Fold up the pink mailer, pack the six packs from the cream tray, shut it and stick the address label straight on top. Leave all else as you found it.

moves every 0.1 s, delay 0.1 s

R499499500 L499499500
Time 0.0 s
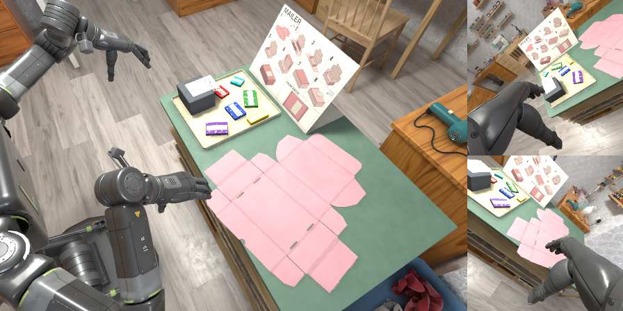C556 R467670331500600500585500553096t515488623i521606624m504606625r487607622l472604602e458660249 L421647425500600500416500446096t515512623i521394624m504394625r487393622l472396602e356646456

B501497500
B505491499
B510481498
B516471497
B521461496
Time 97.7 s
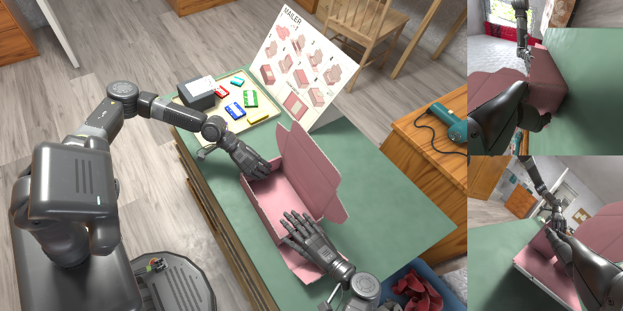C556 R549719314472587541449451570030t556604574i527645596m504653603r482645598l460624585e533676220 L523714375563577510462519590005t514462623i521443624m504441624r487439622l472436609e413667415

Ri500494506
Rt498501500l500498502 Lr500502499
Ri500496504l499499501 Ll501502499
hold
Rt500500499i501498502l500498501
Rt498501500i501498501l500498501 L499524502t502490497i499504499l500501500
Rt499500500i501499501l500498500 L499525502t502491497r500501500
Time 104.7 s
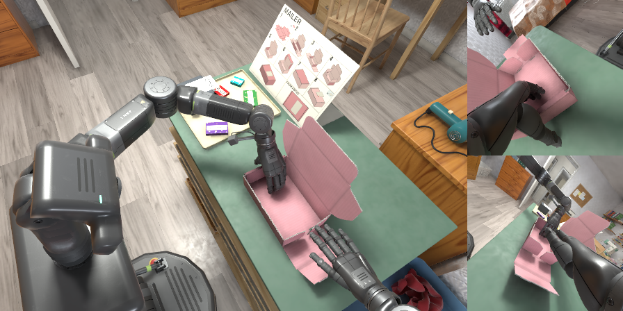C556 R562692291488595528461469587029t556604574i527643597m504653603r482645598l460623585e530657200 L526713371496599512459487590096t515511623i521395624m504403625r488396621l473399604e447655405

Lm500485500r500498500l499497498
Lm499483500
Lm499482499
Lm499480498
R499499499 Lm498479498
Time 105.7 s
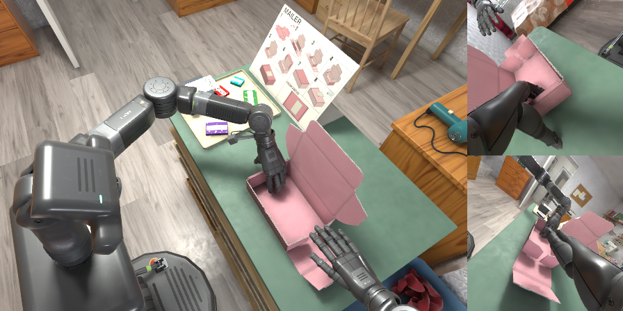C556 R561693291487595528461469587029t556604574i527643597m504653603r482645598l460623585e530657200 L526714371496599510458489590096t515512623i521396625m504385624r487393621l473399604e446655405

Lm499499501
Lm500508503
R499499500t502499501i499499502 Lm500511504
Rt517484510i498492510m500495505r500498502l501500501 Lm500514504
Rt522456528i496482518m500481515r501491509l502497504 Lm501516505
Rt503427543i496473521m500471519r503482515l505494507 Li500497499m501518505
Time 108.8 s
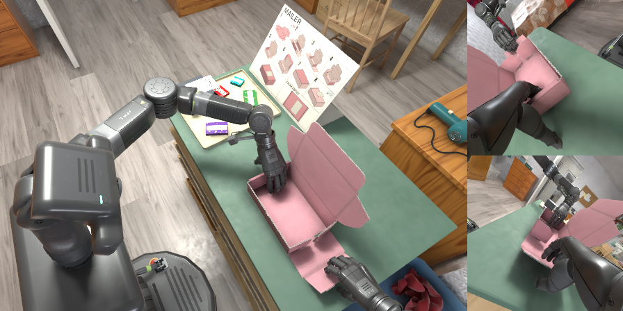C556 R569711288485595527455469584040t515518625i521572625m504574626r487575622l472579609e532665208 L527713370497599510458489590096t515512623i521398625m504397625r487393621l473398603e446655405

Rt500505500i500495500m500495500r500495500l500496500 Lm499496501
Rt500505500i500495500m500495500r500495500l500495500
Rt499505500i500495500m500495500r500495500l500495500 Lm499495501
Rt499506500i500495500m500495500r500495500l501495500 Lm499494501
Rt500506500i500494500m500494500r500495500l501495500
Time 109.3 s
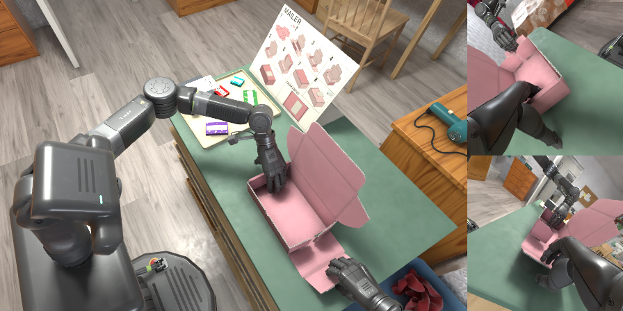C556 R569711288485595527455469584025t515525625i521565626m504566626r487567622l472571609e532665208 L527713371497599510459489590096t515512623i521398625m504396625r487393621l473398603e446655405

Rt500506500i500494500m500494500r500495500l500495500 Lm499494501
Rt500506500i500494500m500494500r500495500l500495500 Lm499493500
Rt500506500i500493500m500494500r500495500l500495500
Ri500498499m500497499r500495500l500495500 Lm499493500
Rt501507497i500496498r500493500l500491500 Lm499492500
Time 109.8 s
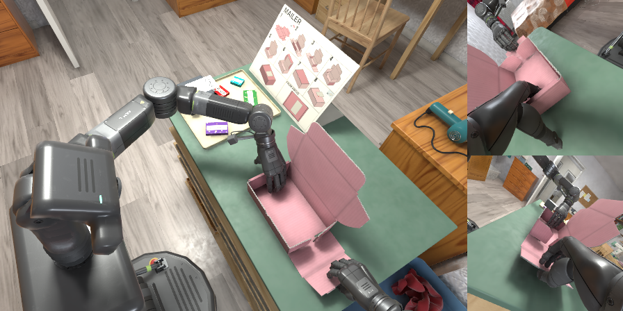C556 R569711288485595527455469584011t515533625i521558626m504559626r487559622l472563609e532665208 L526713371497599510458489590096t515512623i521398625m504396626r487393621l473397603e446655405

Rt501512496i499494497m500497498
Rt501515494i499491496m500495497r500497499
R500501499i499492497r501496498 Lm499492499
Rt501512496i500492497m500495498 Lm499492499
R501502498499500500500t501509497
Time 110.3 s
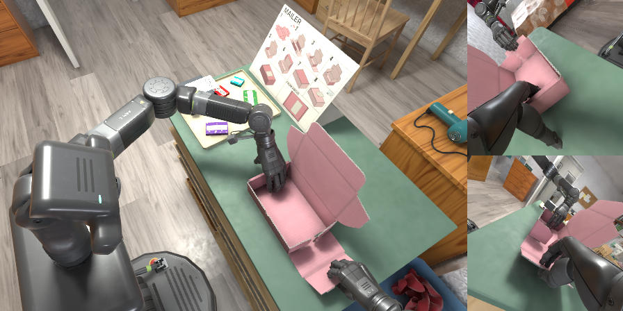C556 R569710289485595528455469584005t515537623i521557625m504558625r487555622l472554609e532665208 L526713371497599510458489590096t515512623i521398625m504395626r487393621l472397603e446655405

Lm498492499
hold
R500500499
R496484507496501498500e503487499
R491466516492501496500e505477501
R487457524487500493500t500508498
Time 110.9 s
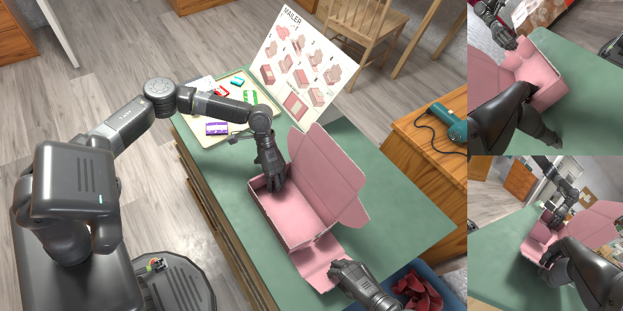C556 R569709289486595527455470584002t516539623i521556625m504556625r488554622l472554609e533664208 L526714371497599510458489590096t515512623i521398625m504393624r487393621l472397603e446656405

R483462529483500491500 Lm499495501
R481469534481500490500r500497498l500499500
R479475538480500489500 Lm500499502
R478482541480500489500t501508497e510471544 Lm501501502
R478489541481500490500t501509497i499495499l501498499e507473548 Lm501502502
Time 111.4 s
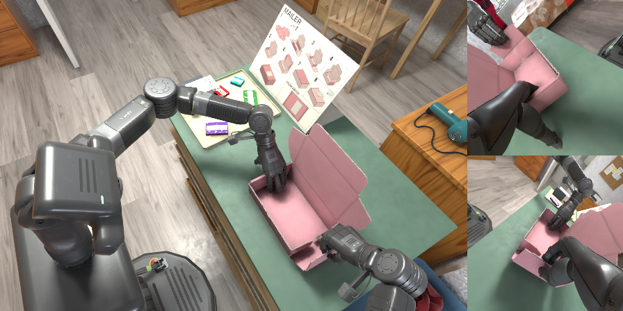C556 R561692303501600498453503588000t515539623i521553624m504554624r487553621l472554610e538650219 L527714371497599510458489590096t515512623i521398625m503388624r487393621l472397603e446656405

R480496537483500490500e504478549 Lm501504502
R482501532485500491500i500496499r501498499e501484545 Lm501505502
R486504525489501493500i500497499 L497508500503501503500m501506502
R489506519494501496500t500508498l501497499 Lm501507502
R493505511t500503499i500499500r500499500l501498500
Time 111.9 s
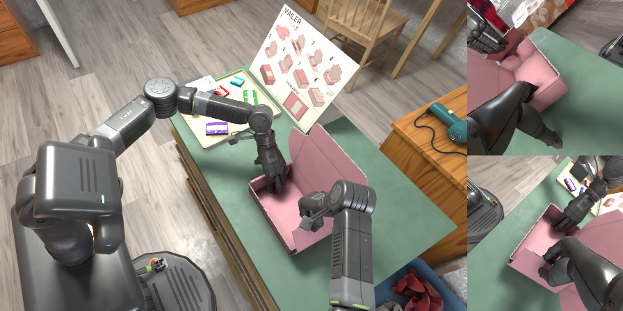C556 R553690320516594469456535582000t515538623i521552625m504554624r488553621l472556610e539639242 L527714371497599510458490590096t515512623i521398625m503388625r487393621l472397603e446656405

R497503504t500500499i500501500m500501500r499500500l500499500 L497508500m501509502
R500502500501500500500t500499500i500501500m500502500r499501500l500500499 Lm502510502
Rt500499500i500502500m500503500r500502500l500501499
Rt500499500i500503500m500503500r500503500l500502499 Lm502511503
Rt500496500i500507500m500506500r500507500l499505500 Lm502511503
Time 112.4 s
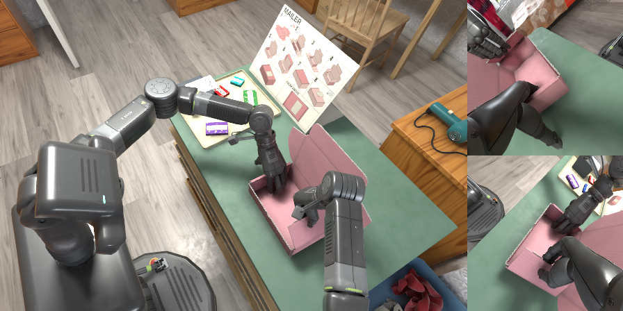C556 R551691323518592466456538581004t515535624i521553625m504556624r487555621l472559610e539639246 L527714370497599510459490590096t515512623i521398625m503389624r487393621l472397603e447656405

Rt500489500i500514500m500511501r500509500l501513499 Lm502512503
Rt500482500i500517501m500516502r500514500l500515500 Lm502513503
Rt500482500i500513501 Lm502514503
Rt500487499r500510500l501507500 Lm502515503
R499499500t500493499i500503500l501503500
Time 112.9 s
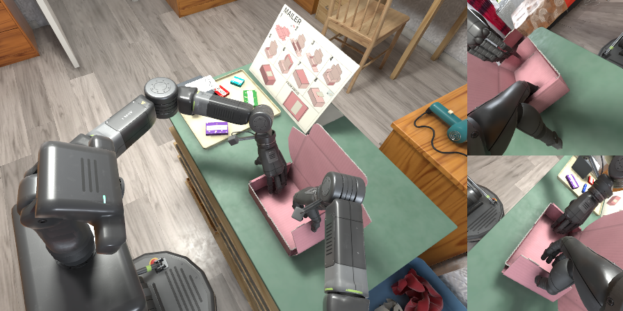C556 R551691322518593467456538582040t515517624i521571625m504572625r487569621l472574610e539639245 L527714370497599510459490590096t515512623i521398625m503390624r487393621l472397603e447656405

Lm503516503
Rt500501500
Rt500503501 Lm502516503
Rt500505501
Rt500506501
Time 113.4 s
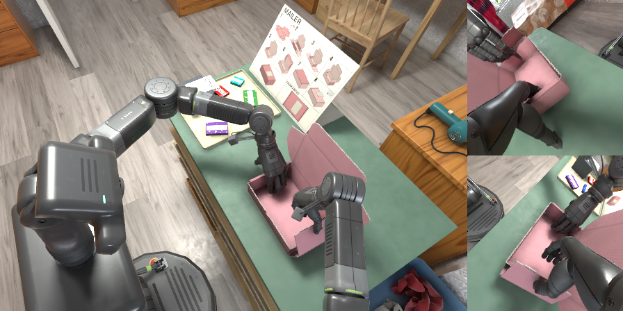C556 R551691322518593467456537582048t515510623i521574625m504574626r487575621l473577610e539639245 L527713370497599510459490590096t515512623i521398625m505396625r487393621l472397603e447656405

Rt500506501 Lm500508502
Rt500506500 Lm500506502
Rt500505500 Lm500504502
Rt500504500 Lm499502502
R499496501t500504500 Lm499501502
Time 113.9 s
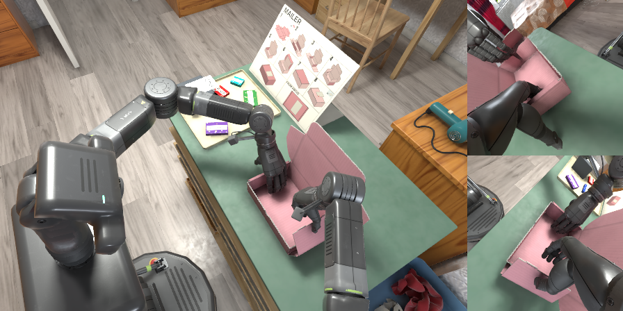C556 R551691322518593467456538582042t515517625i521574625m504574626r487575621l473577610e539639245 L527713370496599510459489591096t515512623i521398625m505400626r487393621l472397603e447656405

R498484504 Lm499500502
R499473502502500501500t499499500i500503500m500504500r500503500l500503500 Lm499499502
R508474485508500504500t499493500i500507500m500508500r500507500l500507500 Lm499498502
R519482463514500508500t500492500e502507452 Lm498498501
R528489448518500510500t500495500e499515437 Lm498498501
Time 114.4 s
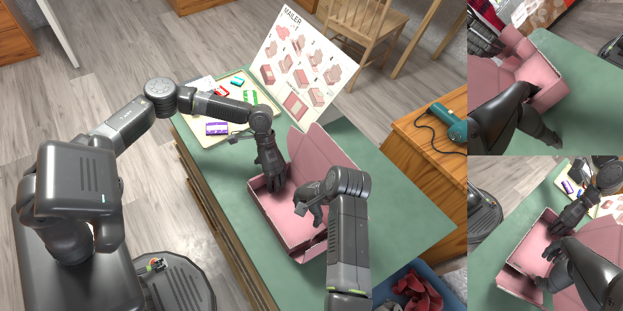C556 R551683322516594471455533583045t515518625i521578625m504578626r487578621l473581610e539637243 L526713371497599510459490591096t515512623i521398625m505398626r487393621l472397603e446656405

R529492444518500510500e495517441 Lm498497500
R530496444515500509500e492517449 Lm498496500
R529500447511500506500e491513460 Lm498495500
R525508454506500503500e492510471 Lm498494500
R520516462 Lm498493500
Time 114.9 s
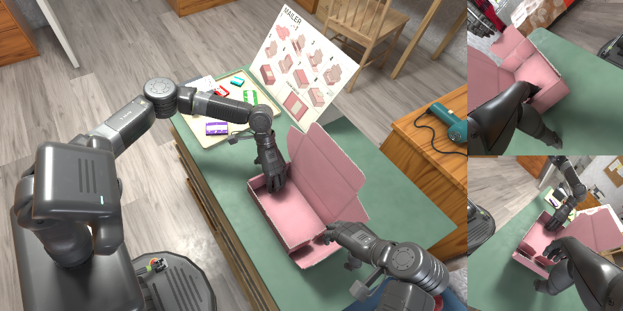C556 R566680296501600499453502588054t515513625i521581625m504582626r487582621l473584610e537645215 L526713371496599510459489591096t515512623i521398625m505398626r487393621l472397603e446656405

R510532479 Lm497493500
R503538494 Lm497492500
R500527500 Lm497491500
hold
R499500501 Lm497490500
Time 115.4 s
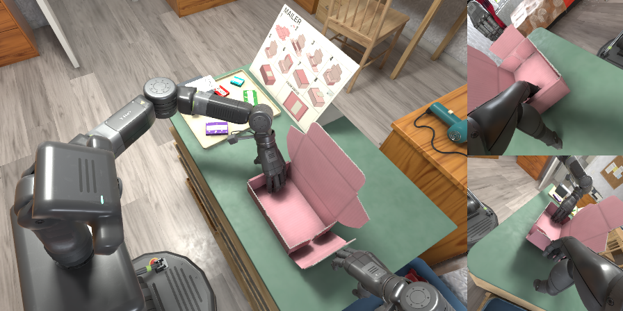C556 R571694285500600500453500588054t515513625i521581625m504582626r487582621l473584610e535651209 L526713371496599510459489591096t515512623i521398625m505397625r487393621l472397603e446656405

Lm497489500
hold
R493500513 Lm497489499
R482501533 Lm497488499
R475501546e507498521
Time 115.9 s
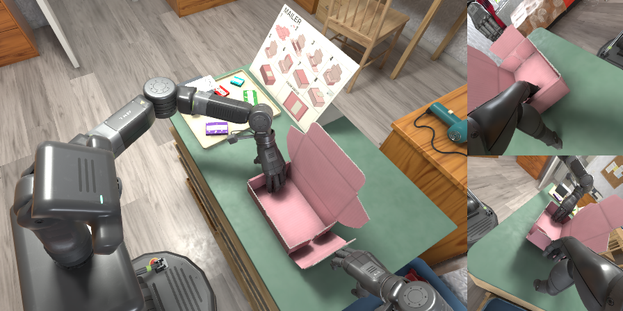C556 R570694287500600500453500588054t515513625i521581625m504582626r487582621l473584610e535651210 L526713371496599510459489591096t515512623i521398625m504396626r487393621l472397603e446656405

R476500544e507496522 Lm496487498
R480498535 Lm496487498
R485499527 Lm496487498
R488498523 Lm496487498
R488499522 Lm496487498
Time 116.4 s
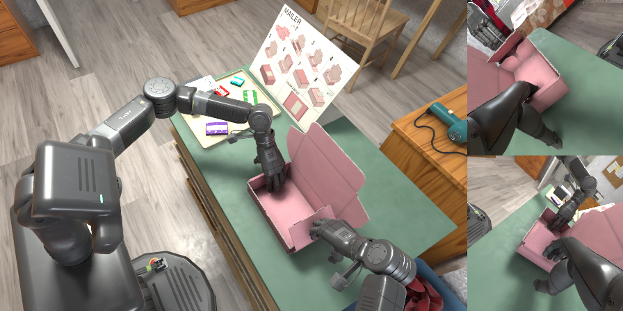C556 R559694307500600500453500588053t515513625i521580625m504581625r487582621l473584610e538651220 L526713371496599510459489591096t515512623i521398625m504395625r487393621l472397603e446656405

R488505522 Lm496487498
R488515521
R491525515506500496500i500504500
R496531505515499488500t500502500i500501500m500499500r500499500l500501500e494518476
R501532496523499481500t500504500i500498500r500497500l500497500e488522458 Lm498490499
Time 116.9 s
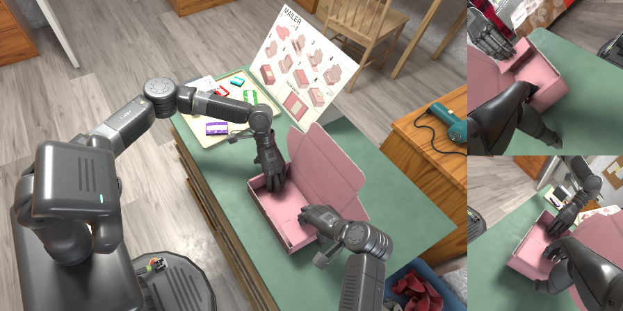C556 R554699318502600503453498588053t515513625i521581625m504581625r487582621l473584610e539654225 L526714371496599510459489591096t515512623i521398625m503391625r487393621l472397603e446656405

R504529490526499479500t501514498i500492499m500496499r500494500l500493500 Lm498492499
R505524488527501479500t501508499i500495500m500498500
R506520489526502480500t500506499i500496500m500498500r500495500l500495500 Lm499494500
R505511494521503484500t500502500i500496500m500497500r500495500l500495500 Lm500497501
R504502501513502490500t500504500i500495500 Lm501500501
